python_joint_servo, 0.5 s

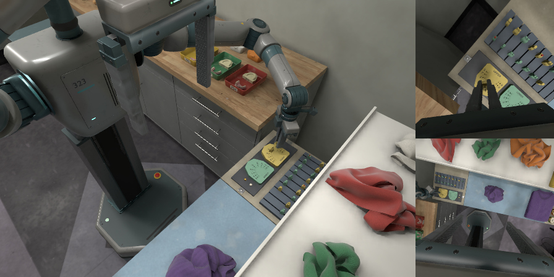R joints 130 16 -82 76 -55 115 -109, 520 -54 650, 0 0 -100, 0 -100 0, 128. L joints 63 66 -77 101 77 -81 82, 549 454 73, 0 0 -100, 73 -69 0, 14. Torso joints 783. Base. Camera 750 -243 914, -41 48 -77, 76 65 0
right.servo_j([2.263, 0.283, -1.432, 1.323, -0.954, 2.009, -1.911])
right.gripper.move(0.128)
left.servo_j([1.103, 1.149, -1.337, 1.769, 1.345, -1.414, 1.428])
left.gripper.move(0.014)
torso.move(0.783)
base.move(0.000, 0.000, 0.000)

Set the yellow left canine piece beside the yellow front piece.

right.servo_j([2.264, 0.282, -1.431, 1.323, -0.953, 2.009, -1.910])
left.servo_j([1.096, 1.145, -1.381, 1.745, 1.331, -1.367, 1.410])
left.gripper.move(0.009)
